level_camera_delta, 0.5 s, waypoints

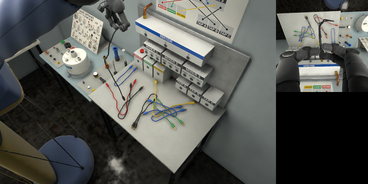R -127 589 839, 4 100 4, -65 0 76, 6, tips 0 -17 158, 15 8 161, -15 15 161. Base. Camera 1961, -5 80 60, 100 6 0

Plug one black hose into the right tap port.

R507462499500500500494t500508496i500493496m500492496
